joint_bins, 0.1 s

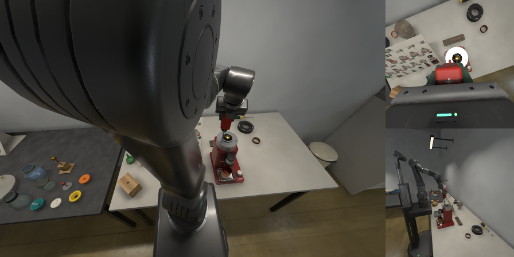R joints 26 -1 109 5 51 -13, 349 -195 407, 34 -9 -94, -25 -97 0, 42. Torso joints 535. Base. Camera -90 -7 817, 69 -6 -72, -8 -100 0

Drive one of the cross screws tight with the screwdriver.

128 128 129 128 127 128 74 128 128 128 128
